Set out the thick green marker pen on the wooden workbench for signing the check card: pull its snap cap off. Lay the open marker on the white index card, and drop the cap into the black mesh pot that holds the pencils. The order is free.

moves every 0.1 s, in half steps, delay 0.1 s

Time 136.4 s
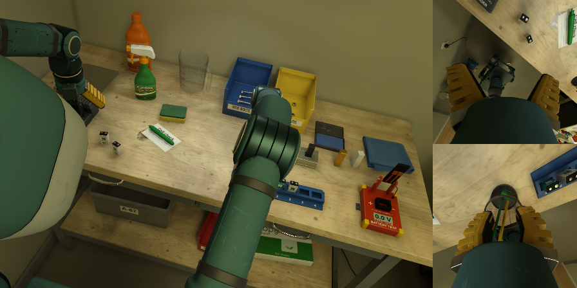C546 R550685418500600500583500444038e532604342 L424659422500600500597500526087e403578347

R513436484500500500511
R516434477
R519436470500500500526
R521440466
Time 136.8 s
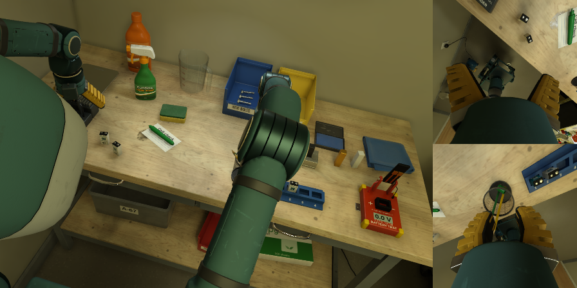C546 R552672415500600500583500444038e533597336 L424659422500600500597500526087e403578347

R524442463500500500540
R527444457
R528450451500500500509
R528456447
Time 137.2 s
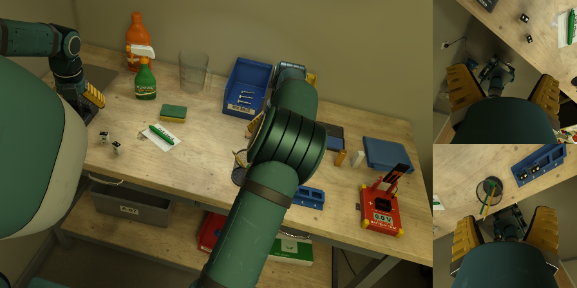C546 R557660407500600500583500444078e535589328 L424659422500600500597500526087e403578347

R528460447
R528468451
R525476455
R518484464
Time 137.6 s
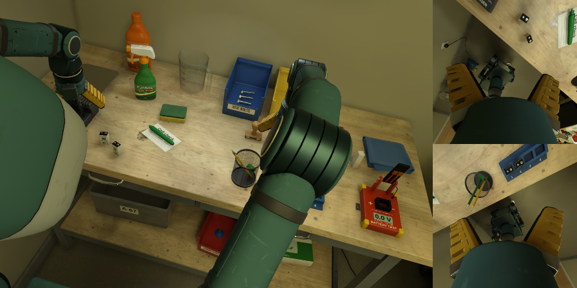C546 R563652396500600501583500444087e537581318 L424659422500600500597500526087e403578347

R512488476
R506496489
R504498497
hold
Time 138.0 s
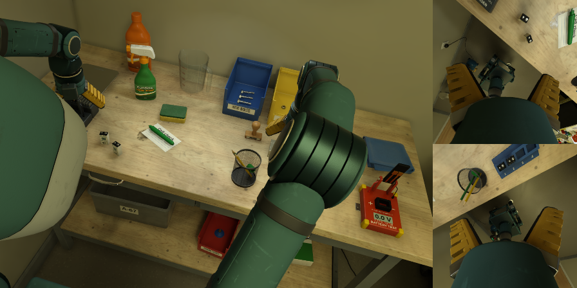C546 R566649391500600501583500444087e538579313 L424659422500600500597500526087e403578347

R500500500
hold
hold
hold
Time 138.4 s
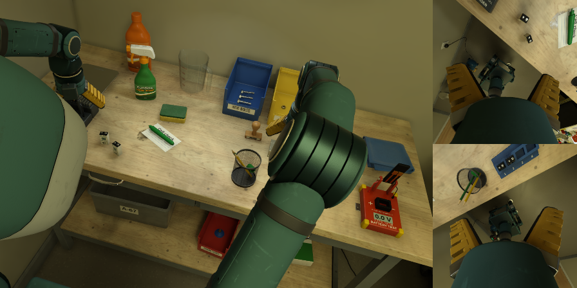C546 R566650391500600500583500444087e538579313 L424659422500600500597500526087e403578347

hold
hold
hold
hold
